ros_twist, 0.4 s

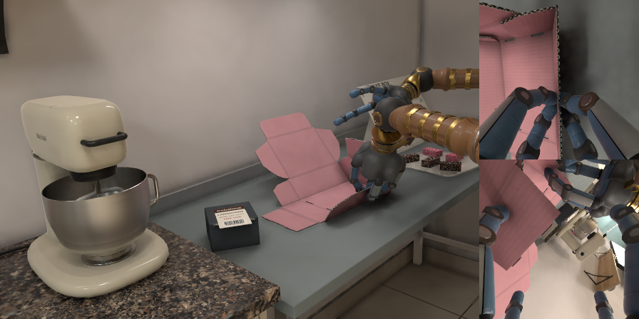R 481 -114 1065, 17 91 -37, 7 37 93, 195, tips 0 -109 179, 110 0 179, 0 110 179, -110 0 179. L 398 -11 902, 38 -31 -87, -79 -59 -14, 2, tips 0 8 179, 14 -1 177, 2 -13 178, -9 -2 179. Base. Camera -217 995 1351, 73 -63 -27, -67 -74 -8

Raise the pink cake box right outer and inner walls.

right_twist: {linear: {x: -0.005, y: -0.021, z: -0.069}, angular: {x: 0.08, y: -0.03, z: 0.04}}
right_gripper: {position: 0.195}
right_thumb: {thumb_x: 0.000, thumb_y: -0.002, thumb_z: 0.000}
right_index: {index_x: 0.000, index_y: 0.000, index_z: 0.000}
right_middle: {middle_x: 0.000, middle_y: 0.000, middle_z: 0.000}
right_ring: {ring_x: 0.000, ring_y: 0.000, ring_z: 0.000}
left_twist: {linear: {x: 0.000, y: 0.000, z: 0.000}, angular: {x: 0.00, y: 0.00, z: 0.00}}
left_gripper: {position: 0.000}
left_thumb: {thumb_x: 0.000, thumb_y: 0.000, thumb_z: 0.000}
left_index: {index_x: 0.000, index_y: 0.003, index_z: 0.000}
left_middle: {middle_x: 0.000, middle_y: 0.000, middle_z: 0.000}
left_ring: {ring_x: 0.000, ring_y: 0.000, ring_z: 0.000}
cmd_vel: {linear: {x: 0.000, y: 0.000}, angular: {z: 0.000}}
